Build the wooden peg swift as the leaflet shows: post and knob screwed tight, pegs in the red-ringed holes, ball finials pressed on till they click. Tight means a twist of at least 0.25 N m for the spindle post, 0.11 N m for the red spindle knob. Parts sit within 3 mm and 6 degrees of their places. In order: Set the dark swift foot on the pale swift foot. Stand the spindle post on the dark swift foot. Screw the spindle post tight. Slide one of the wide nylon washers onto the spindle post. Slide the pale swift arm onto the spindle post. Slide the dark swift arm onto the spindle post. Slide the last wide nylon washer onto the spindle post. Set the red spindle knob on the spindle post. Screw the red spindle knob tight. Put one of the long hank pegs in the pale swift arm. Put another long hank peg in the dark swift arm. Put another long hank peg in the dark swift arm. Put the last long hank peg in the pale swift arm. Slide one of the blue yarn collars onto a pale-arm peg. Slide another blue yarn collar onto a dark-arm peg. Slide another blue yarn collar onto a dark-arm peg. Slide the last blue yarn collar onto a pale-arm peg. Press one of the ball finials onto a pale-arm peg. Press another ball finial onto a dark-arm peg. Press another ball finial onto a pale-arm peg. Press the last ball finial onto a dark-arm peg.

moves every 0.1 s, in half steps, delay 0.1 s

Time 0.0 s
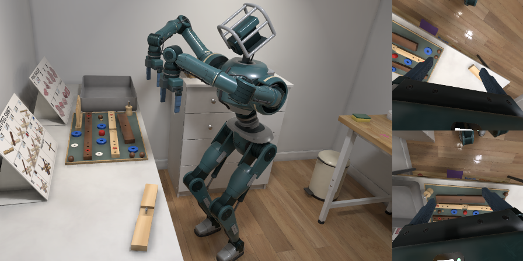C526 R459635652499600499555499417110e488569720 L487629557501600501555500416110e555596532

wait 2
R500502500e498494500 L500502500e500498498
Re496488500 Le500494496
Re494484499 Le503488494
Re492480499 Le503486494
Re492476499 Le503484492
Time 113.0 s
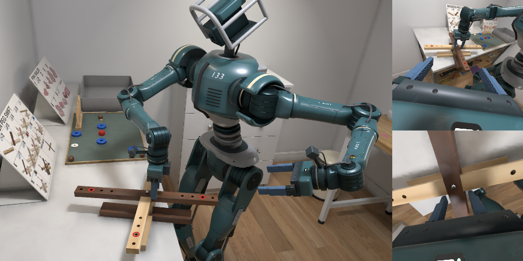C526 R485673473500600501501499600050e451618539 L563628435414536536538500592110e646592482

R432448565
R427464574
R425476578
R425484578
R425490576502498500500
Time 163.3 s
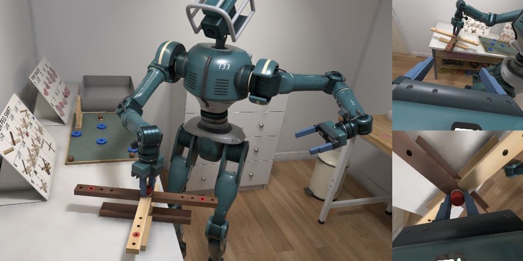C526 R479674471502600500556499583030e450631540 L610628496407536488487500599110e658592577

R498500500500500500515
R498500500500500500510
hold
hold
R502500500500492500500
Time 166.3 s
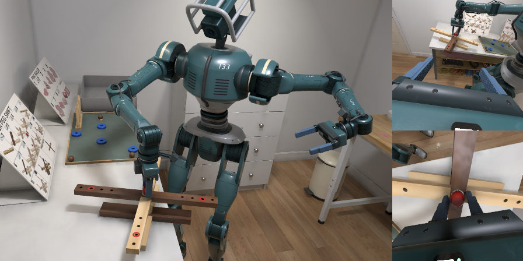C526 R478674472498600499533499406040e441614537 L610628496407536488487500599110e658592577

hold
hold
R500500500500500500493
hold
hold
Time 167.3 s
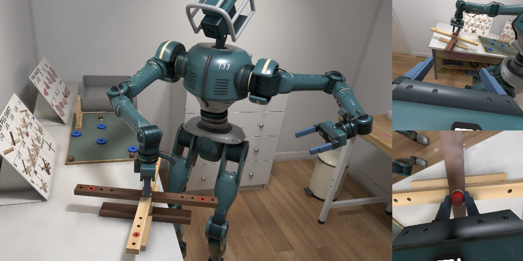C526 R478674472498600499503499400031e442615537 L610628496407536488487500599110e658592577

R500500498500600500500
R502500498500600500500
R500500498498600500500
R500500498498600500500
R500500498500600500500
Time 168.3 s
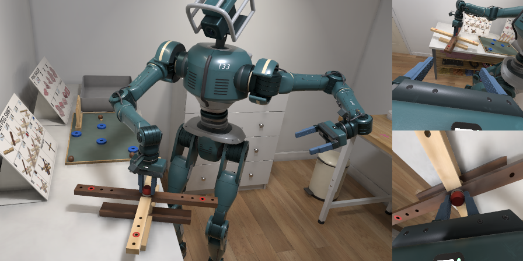C526 R479674472500600502407499536031e445623539 L610628496407536488487500599110e658592577

R500498500500600500500
R500498500500600500500
R500498500500600500500
R500498500500600500500
R498498500500600500500
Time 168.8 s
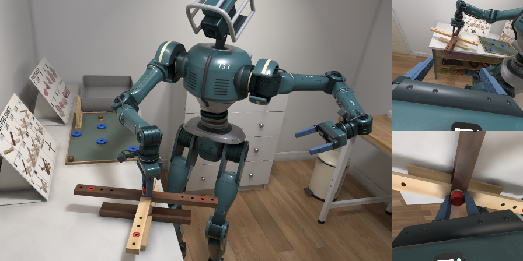C526 R479674472501600501466499594031e446626540 L610628496407536488487500599110e658592577

R500500500500594500500
R500500500500560502500
hold
R500500500500504500500
hold
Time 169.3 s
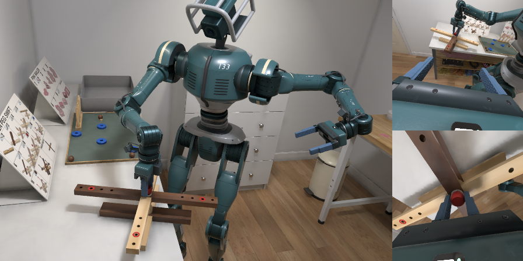C526 R478674472501600500528499596031e448629540 L610628496407536488487500599110e658592577

R500500500500500500514
hold
hold
hold
R500496500
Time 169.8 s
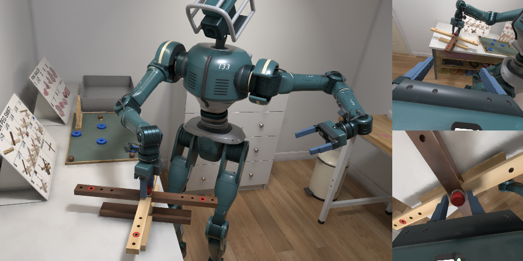C526 R478674472501600500528500596045e448629540 L610628496407536488487500599110e658592577

R498474504
R493452511
R476446533500498500500
R461452558e428478534
R451460575500496500500e404462549
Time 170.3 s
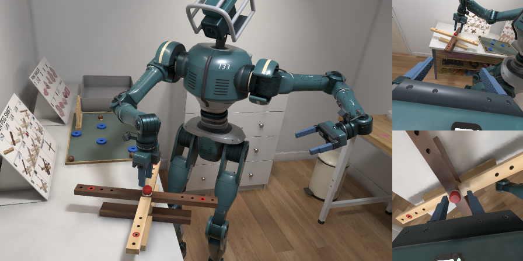C526 R475664477501600500527500596045e444627541 L610628496407536488487500599110e658592577

R446466584500494500500e401452559
R441478592502494498500e409460572
R439484594502496498500
R439490594502496498500
R439494590502494500500
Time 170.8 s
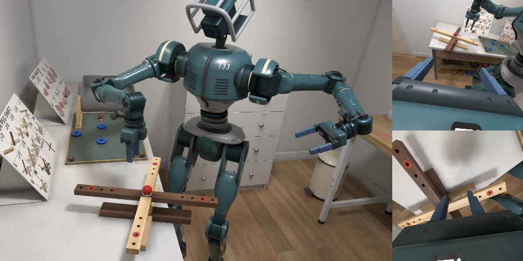C526 R458657503501600499522501597045e416617564 L610628496407536488487500599110e658592577

R439496590502494500500
R439496592502494500500
R439496592
R439496592502496500500
R437498591502494500500
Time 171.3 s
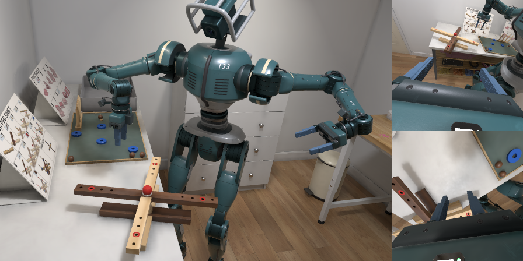C526 R444656525501600499518500598045e407614586 L610628496407536488487500599110e658592577

R437498593502494498500
R439498592502496498500
R439498590500496500500
R440500588500494500500
R439500590502494500500
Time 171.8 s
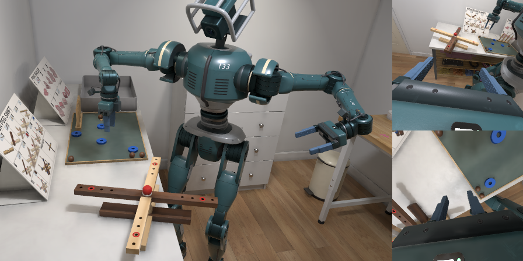C526 R425655552502600500513500599045e406595625 L610628496407536488487500599110e658592577

R439502590502494500500
R440502588500496500500
R439500590500496500500
R439498592500496500500e557440563
R439498592500494500500e556454555
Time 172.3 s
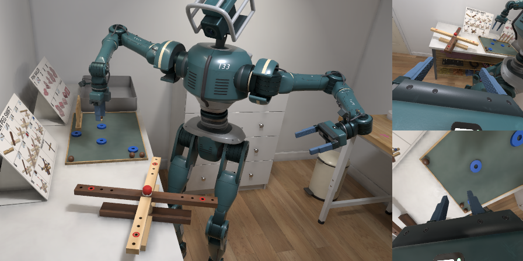C526 R411655575502600500508499600045e417577644 L610628496407536488487500599110e658592577

R439500592
R439502592502496500500
R439500592502494502500
R439500592500494502500
R439504590500494500500e526498521
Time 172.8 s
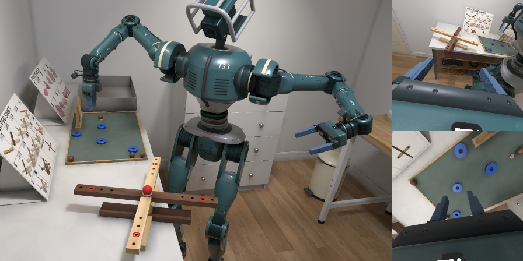C526 R394655600501600500504500600045e430567655 L610628496407536488487500599110e658592577

R439506590500494500500e516506516
R437506591502494500500e511508513
R439506592502494500500e507512511
R443508592
R443506590500496500500
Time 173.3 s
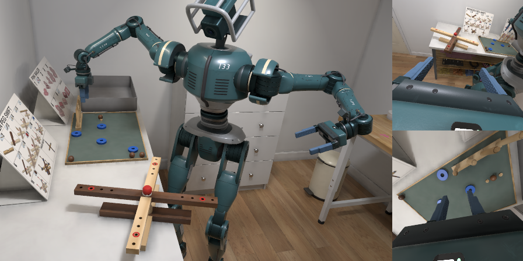C526 R376657627502600500499500600045e435569660 L610628496407536488487500599110e658592577

R444504588500494502500
R444506584500494502500
R449510577502496500500
R464518554502496500500
R480526530e488524497
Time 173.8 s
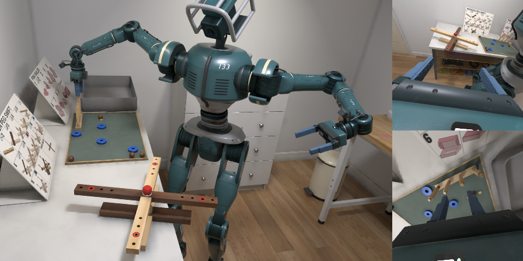C526 R363659647502600500495500600045e431574659 L610628496407536488487500599110e658592577

R493518511
R498506502
hold
hold
hold
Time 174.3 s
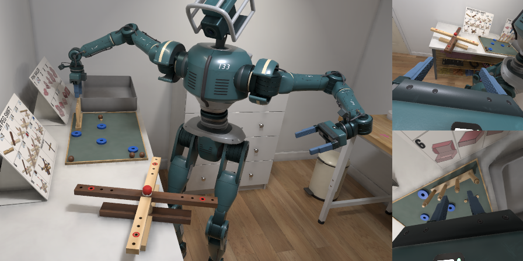C526 R362662650501600501494499600045e430578658 L610628496407536488487500599110e658592577

R498524500500500500489
R494550499
R492568497
R496574498
R498570500
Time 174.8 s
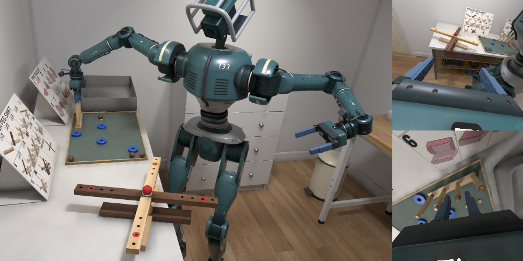C526 R361674649502600501494500600034e426581656 L610628496407536488487500599110e658592577

R500560502
R500544502e489524491
R498528500
R498512500
hold
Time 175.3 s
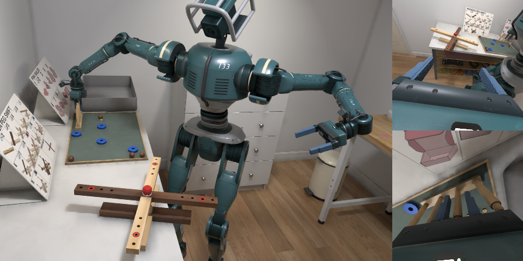C526 R360686650502600501494500600034e421588652 L610628496407536488487500599110e658592577

hold
R500500500500500500466
hold
hold
hold
hold
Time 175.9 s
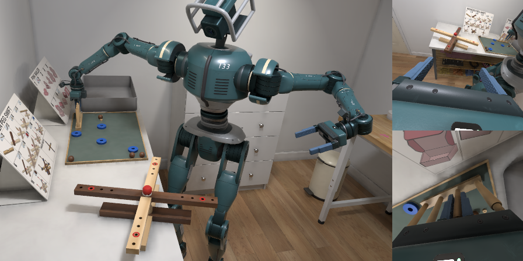C526 R360686650502600501494500600014e421588652 L610628496407536488487500599110e658592577

hold
R500496500
R502472502
R502444502
R502418502
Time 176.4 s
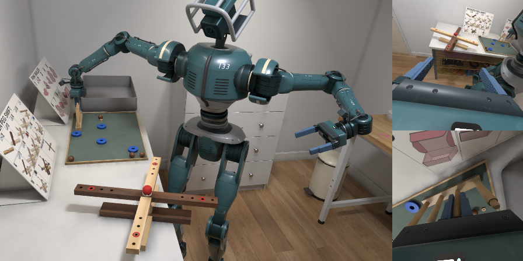C526 R360682650501600501494499600014e422587653 L610628496407536488487500599110e658592577

R500400500500498500500
R502392496e532460522
R508396487500498500500e532464520
R522412464500496498500
R539434440
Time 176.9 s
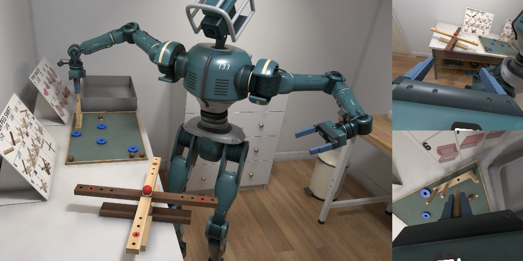C526 R362655648501600501492499600014e431576659 L610628496407536488487500599110e658592577

R551464421498498500500
R556486412498498500500
R559498408e510484501
R561502406498496498500
R563500407
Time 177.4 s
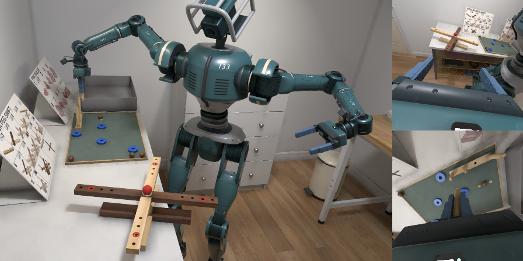C526 R376648625501600501490499599014e437567660 L610628496407536488487500599110e658592577

R563498407
R563500407500498500500e485498488
R563502409500496500500
R565500411498496498500
R569498411
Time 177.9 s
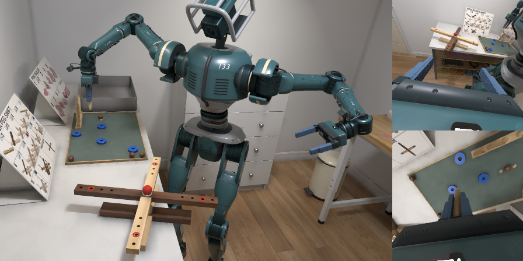C526 R395648598501600501487499599014e432565656 L610628496407536488487500599110e658592577

R571498411500498500500
R572500414500496500500e457528471
R574502416
R574502418
R577502422500498498500
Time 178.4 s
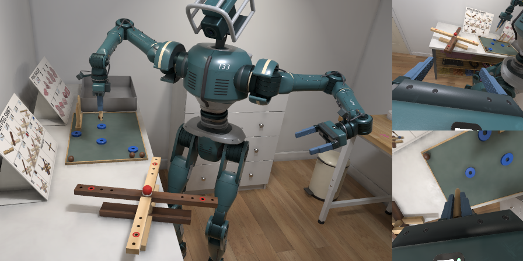C526 R415648574501600501484499599014e420573646 L610628496407536488487500599110e658592577

R581502425500496498500
R579504425498496500500
R579506425
R581506425500498500500
R581506425e475610368
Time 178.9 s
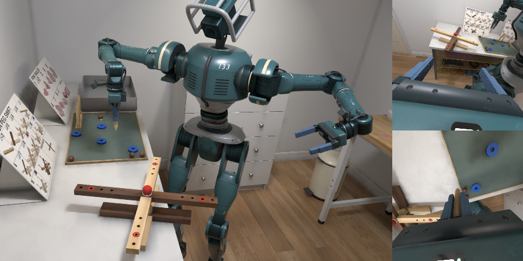C526 R434649556501600501482500598014e407592629 L610628496407536488487500599110e658592577

R583508425500498500500
R585510427500496500500
R588512432e517546367
R590512432498496498500e523510374
R592512434e528488378
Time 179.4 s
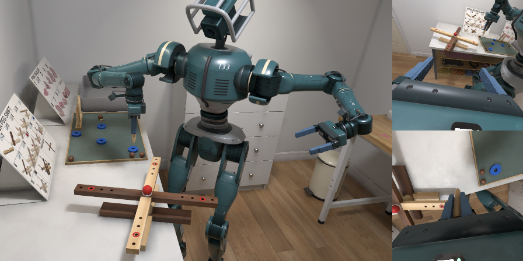C526 R460652534501600501479499598014e407615585 L610628496407536488487500599110e658592577

R590516436e535482385
R582520439500498500500e542494398
R570524448500496500500
R546534467
R520540486
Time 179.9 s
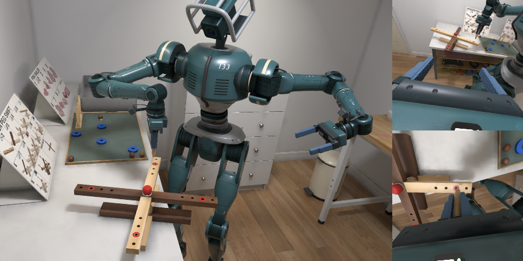C526 R480658519501600501477499597014e418616560 L610628496407536488487500599110e658592577

R504528496498500498500
hold
hold
hold
R498504504
R497508508
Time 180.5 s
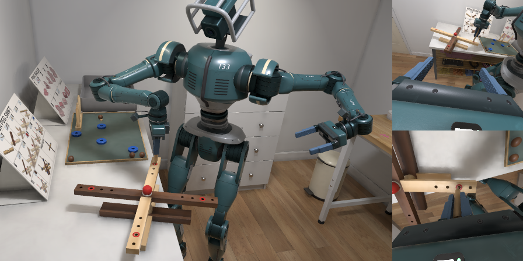C526 R480662519501600501477500597014e418618561 L610628496407536488487500599110e658592577

hold
hold
hold
R498502500502500500500
R498506498
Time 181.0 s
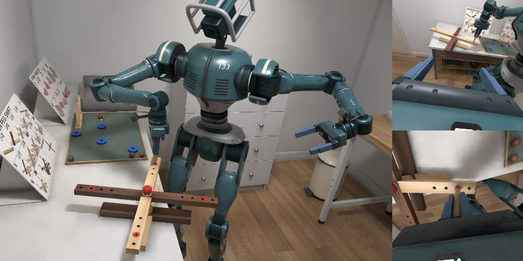C526 R480663520501600501477500597014e418618562 L610628496407536488487500599110e658592577

R498512498
R500516500
R500520502
R498520500
R498512500
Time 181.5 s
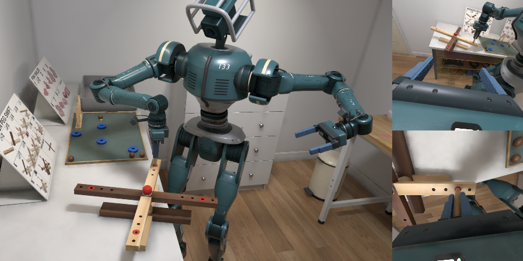C526 R479667519501600501477499597014e418620563 L610628496407536488487500599110e658592577

hold
hold
hold
R500500500500500500520
hold
hold
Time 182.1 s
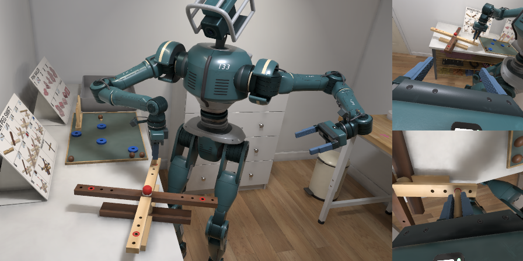C526 R479668519501600501477499597026e418620563 L610628496407536488487500599110e658592577

hold
hold
hold
R496496500
R482478498
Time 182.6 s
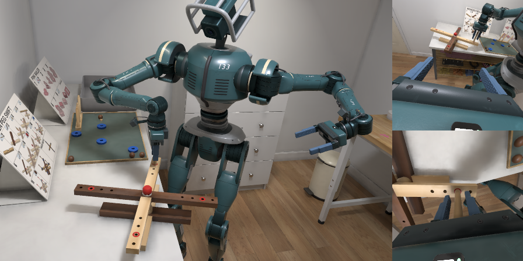C526 R479667519501600501477499597034e418620563 L610628496407536488487500599110e658592577

R463466504
R447472524
R438482547
R432492565
R427498574
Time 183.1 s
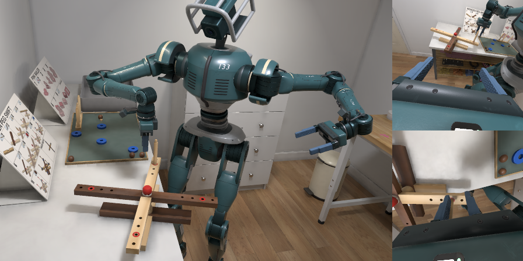C526 R465661528502600501477499597034e409614579 L610628496407536488487500599110e658592577

R427498578
R427496578
R427498576
R427500576
R427500578
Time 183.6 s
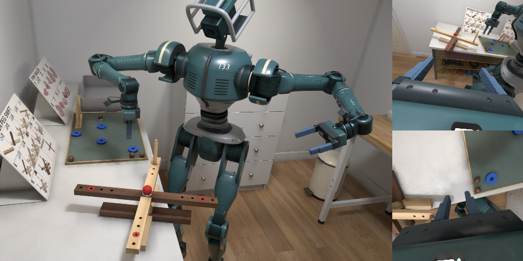C526 R445661550502600501477499597034e404602613 L610628496407536488487500599110e658592577

R427496578
R427496576
R427498576
R423498578e554440593
R424496580e559450583
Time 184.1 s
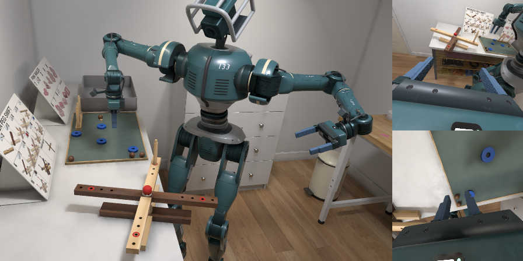C526 R425660571502600501477499597034e415584643 L610628496407536488487500599110e658592577

R426496580
R428498580
R429500576
R429500574
R429498576e535486528
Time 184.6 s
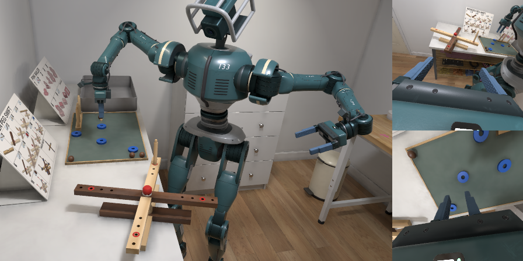C526 R407660590502600501477499597034e427575655 L610628496407536488487500599110e658592577

R427498578e531492526
R426496580e524496519
R426496580e517496512
R424496580e509502507
R424498580e502510504
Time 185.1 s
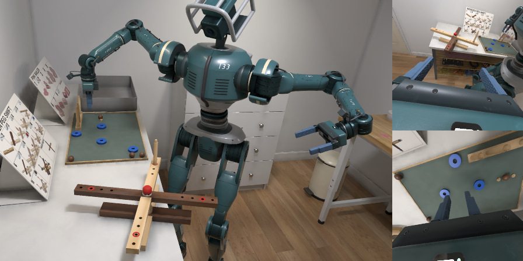C526 R387659612502600501477499597034e434572661 L610628496407536488487500599110e658592577

R425500578e496514502
R427502576e488518497
R432502569
R443506558
R463518540
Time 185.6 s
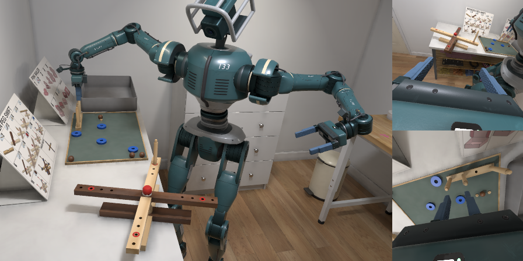C526 R367659633502600501477500597034e432576660 L610628496407536488487500599110e658592577

R482524520
R491514507
R498504502
hold
hold
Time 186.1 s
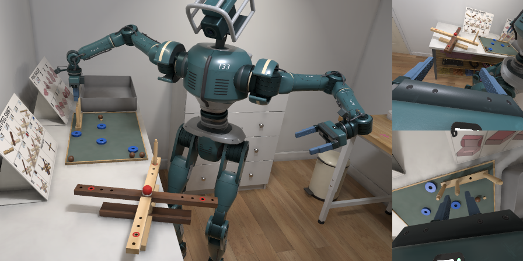C526 R364663637502600501477499597034e429579658 L610628496407536488487500599110e658592577

R502524500
R506550499
R504566498
R500570502
R500566502e485526488
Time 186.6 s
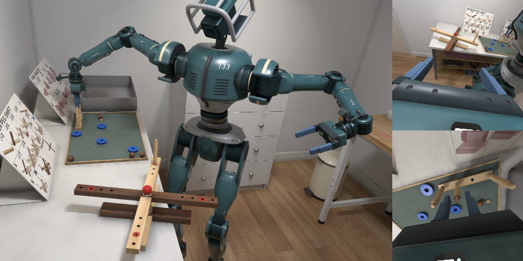C526 R365674637502600501477499597034e427581657 L610628496407536488487500599110e658592577

R502556500
R500542498
R500528498
R500514498
hold
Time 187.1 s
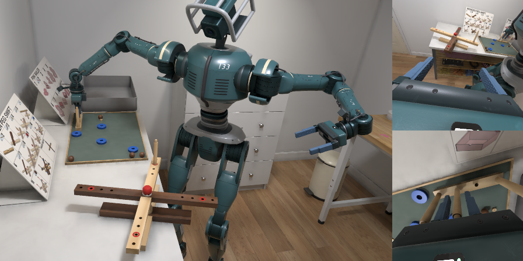C526 R365686637501600501477499597034e422586653 L610628496407536488487500599110e658592577

R500500500
hold
R500500500500500500466
hold
hold
hold
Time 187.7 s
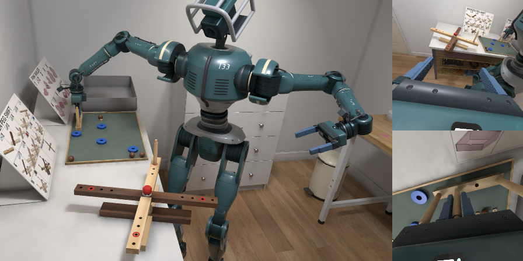C526 R365686637501600501477499597015e422586653 L610628496407536488487500599110e658592577

hold
hold
R500496500
R500474500
R500446500
R502420502
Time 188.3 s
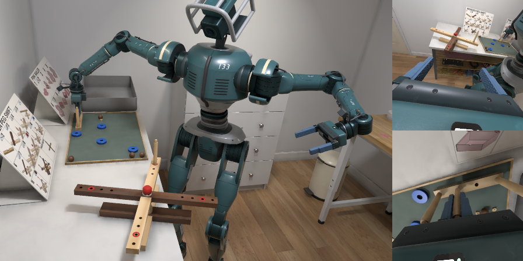C526 R364682637501600501477499597014e424584655 L610628496407536488487500599110e658592577

R500402498e533470526
R501390494e533470524
R504390486e528470517
R512404463
R523426436
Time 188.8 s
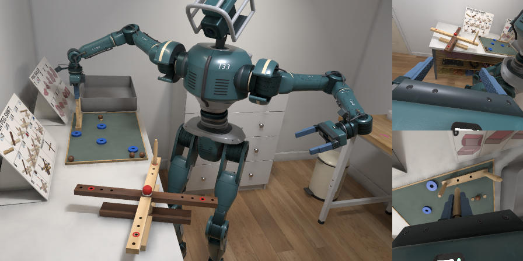C526 R365657635501600501477499597014e431577660 L610628496407536488487500599110e658592577

R534458415
R541486406
R544500400e485502488
R546502399e480510486
R546502397498500500500
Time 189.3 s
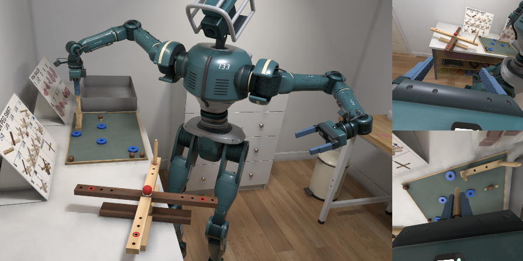C526 R374647613501600502477498597014e431573658 L610628496407536488487500599110e658592577

R544504394
R542504396
R542504398
R542504398
R542502400
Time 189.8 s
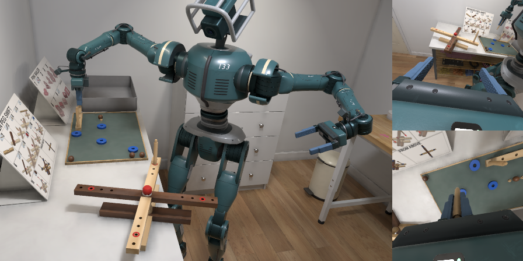C526 R387648582501600501477499597014e418579647 L610628496407536488487500599110e658592577

R540498398
R540496396
R542496398
R544496398
R544502398
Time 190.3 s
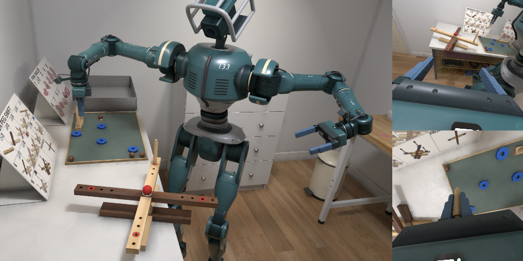C526 R397647557501600501477499597014e408590631 L610628496407536488487500599110e658592577

R542506396
R542506396e486542394
R542504398
R542504398
R542506398
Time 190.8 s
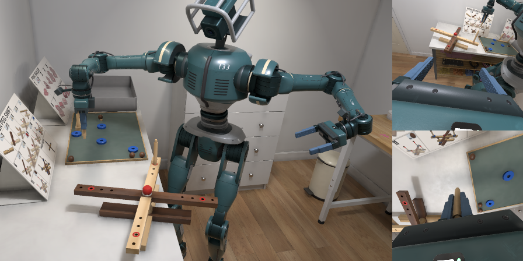C526 R410648526501600501477499597014e403606597 L610628496407536488487500599110e658592577

R542508400500500500500
R543510402
R542514400
R540518400
R538516400
